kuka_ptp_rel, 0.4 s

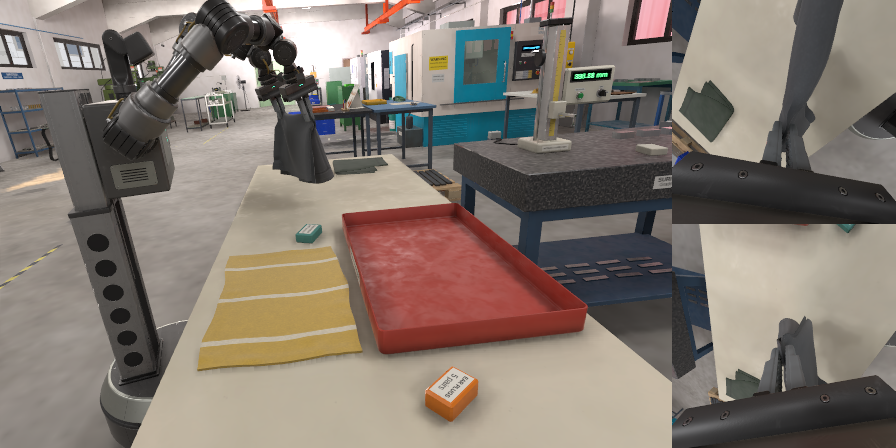R joints 134 17 -114 87 -71 28 59, 597 -146 319, 29 7 -96, -93 -20 -29, 7. L joints 145 1 -127 93 -57 37 -79, 550 71 317, 28 7 -96, -94 -20 -29, 7. Torso joints 644. Base. Camera 251 -1460 444, 28 89 -35, 94 -32 -7

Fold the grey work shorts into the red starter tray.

R: PTP_REL {A1 2.91, A2 -0.60, A3 -0.90, A4 6.68, A5 1.31, A6 -3.28, A7 16.64}
R: GRIP(4.4)
L: PTP_REL {A1 -1.96, A2 2.85, A3 0.31, A4 -1.36, A5 0.66, A6 -4.35, A7 -12.82}
L: GRIP(4.9)
